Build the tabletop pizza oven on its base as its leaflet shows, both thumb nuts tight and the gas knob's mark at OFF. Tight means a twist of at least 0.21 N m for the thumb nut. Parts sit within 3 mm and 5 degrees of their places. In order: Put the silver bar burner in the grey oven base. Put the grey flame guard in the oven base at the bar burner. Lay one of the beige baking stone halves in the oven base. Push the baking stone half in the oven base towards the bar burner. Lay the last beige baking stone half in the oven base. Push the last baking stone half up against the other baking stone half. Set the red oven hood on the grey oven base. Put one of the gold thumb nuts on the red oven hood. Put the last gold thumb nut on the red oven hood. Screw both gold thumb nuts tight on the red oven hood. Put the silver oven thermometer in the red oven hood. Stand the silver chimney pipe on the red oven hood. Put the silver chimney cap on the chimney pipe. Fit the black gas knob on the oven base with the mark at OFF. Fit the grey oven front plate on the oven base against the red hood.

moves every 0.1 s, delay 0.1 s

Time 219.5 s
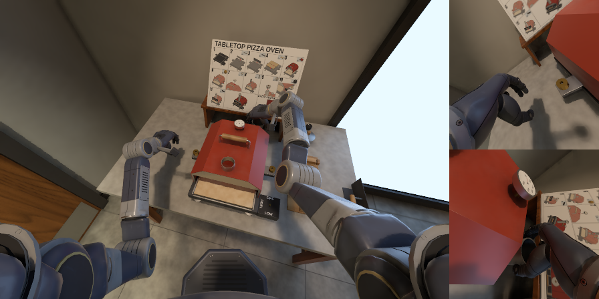C553 R540651398513597522413500550057t515509624i524580625m506582625r490541566l478539560e548605301 L441656368504598520483521404039t515480624i524426625m506426625r490459566l479461559e441632259 E500553

Ri500495500m500495500
Ri500499500m500495500
Ri500501500m500495500
Rt500501500m500498500
Rt501513499i499493499m500495498r500500499l500500499
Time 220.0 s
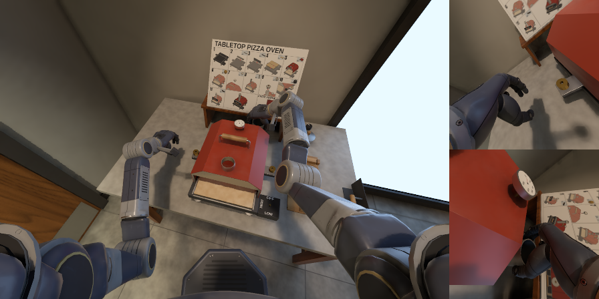C553 R540651398513597522413500550056t515506624i524579626m506576626r490541566l478539559e548605301 L441656368504598520483521404039t515480624i524426625m506426625r490459566l479461559e441632259 E500553

Rt502526497i499487498m500490497r500500497l501500497
R500497499t502534494i499483497m499485495
R500487499r500500497l501501497
R500475499t502534494i498482497m499483495r500500497l501500498
R499464498500499500500i498482496m500483495l500500498
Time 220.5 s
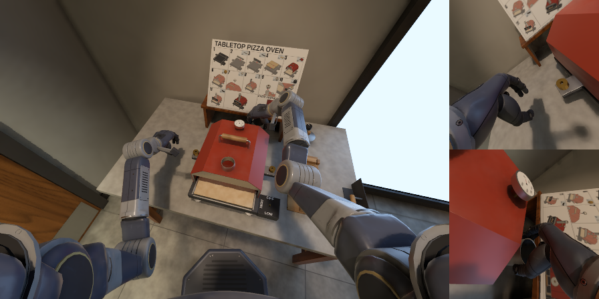C553 R540648398513597522413500550051t515510624i524577625m506576625r490541562l479540556e547605302 L441656368504598520483521404039t515480624i524426625m506426625r490459566l479461559e441632258 E500553

R499455496500498500500r500500497l500500498
R499450496500497500500
R498448496500497500500r500501497l500501498e497481513
R499448497499497500500e497478514
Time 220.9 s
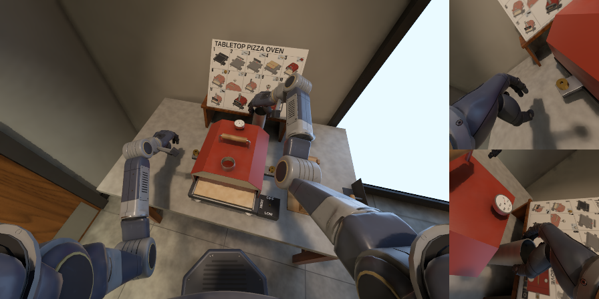C553 R539626397512597523411500546051t515509624i524576625m506575625r490541559l479540553e546600305 L441656368504598520483521404039t515480624i524426625m506426625r490459566l479461559e441632258 E500553

R499448497499497500500e500476514
R499449497500497500500r500501498l500501498e501474514
R498449496500497500500
R495451491500497500500
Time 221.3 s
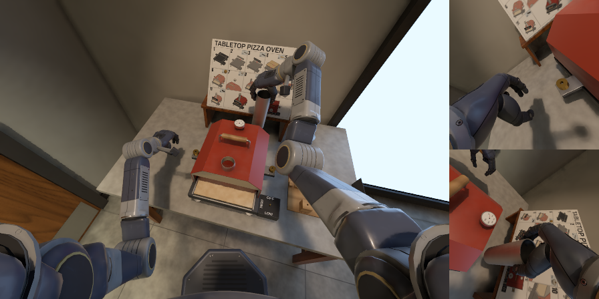C553 R539606397511597523410500543051t515509624i524576625m506575625r490542557l478541551e546589311 L441655368504598521483521404039t515480624i524426625m506426625r490459566l479461559e441632258 E500553

R492452485500498500500
R487457477500497500500
R484463470500497500500
R481470464499497500500
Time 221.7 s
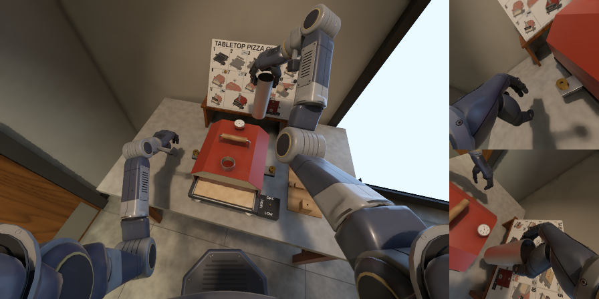C553 R534586389510597524408500539051t515509624i524576625m506575625r490542556l478541551e543585313 L441656368504598520483521404039t515480624i524426625m506426625r490459566l479461559e441632258 E500553

R480476461499497500500
R482483465
R485488470499498500500
R487489473500498500500e508507498
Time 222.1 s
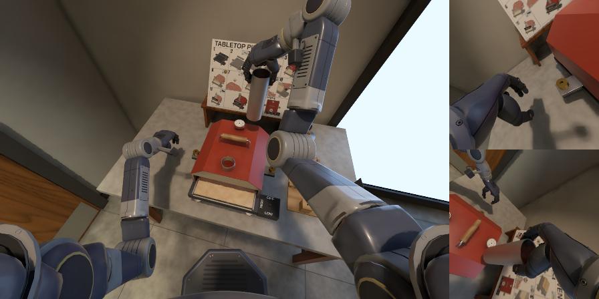C553 R526577374510597524407500536051t515509624i524576625m506575625r490542556l478541551e538587311 L441655368504598520483521404039t515480624i524426625m506426625r490459566l479461559e441632259 E500553

R484490469500498501500e534512500
R481493461499498501500e544511499
R479499455499497500500e536510497
R477502453499497500500e526509496
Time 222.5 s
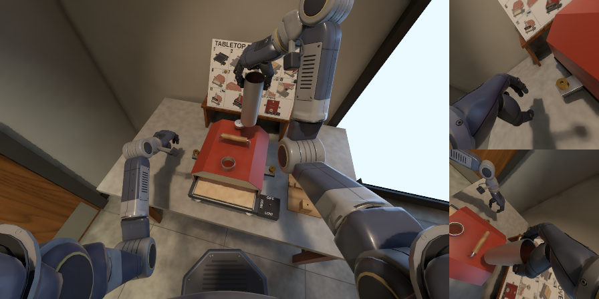C553 R518574359509596525405501533051t515509624i524576625m506575625r490542556l478541551e552592310 L441656368504598520483521404039t515480624i524426625m506426625r490459566l479461559e441632258 E500553

R476507455499497501500e520509495
R477510457499497501500e518508494
R479516462499497501500e518510492
R483521468499497501500e518511491
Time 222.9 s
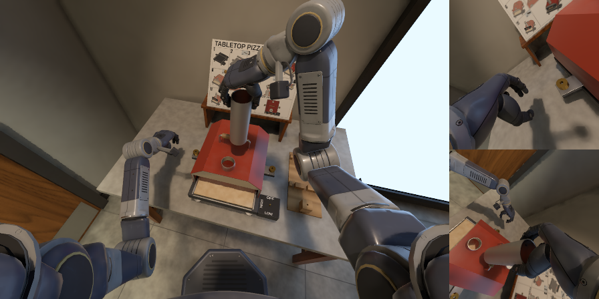C553 R508577341508596525404501528051t515509624i524576625m506575625r490542556l478541551e561596308 L442656368504598520483521404039t515480624i524426625m506426625r490459566l479461559e441632259 E500553

R488522476e516511491
R491520484499499501500e515510491
R495512491e510506494
R498504495e504502498
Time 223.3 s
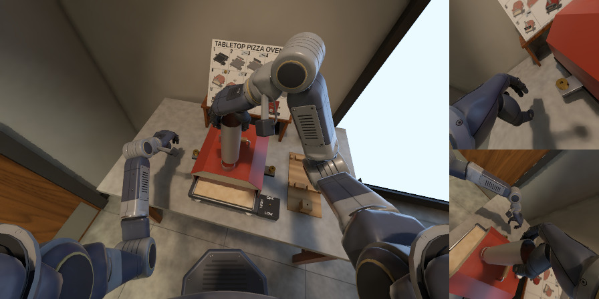C553 R502587332507597525403500526051t515509624i524576625m506575625r490542556l478541551e566600304 L441656368504598520483521404039t515480624i524426625m506426625r490459566l479461559e441632259 E500553

R500500498500499500500
hold
hold
hold
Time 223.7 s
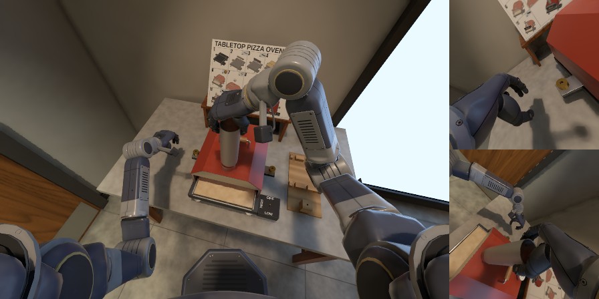C553 R502587331507597525403501525051t515509624i524576625m506575625r490542556l478541551e567600304 L441656368504598520483521404039t515480624i524426625m506426625r490459566l479461559e441632259 E500553

R499500499
R498502500e503500499
R498504501e505499499
R499504501e507499499
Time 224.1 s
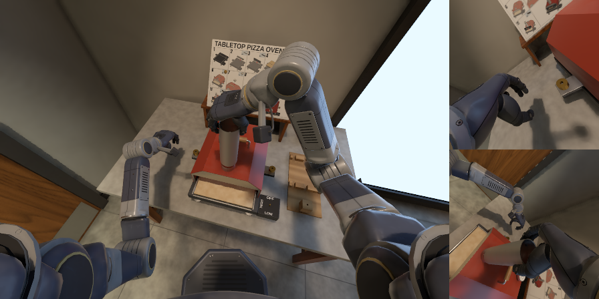C553 R502588332507597525403501525051t515509624i524576625m506575625r490542556l478541551e568600304 L441656368504598521483521404039t515480624i524426625m506426625r490459566l479461559e441632259 E500553

R500504500e507500499
R501504499e505501498
R500504499
R500504499
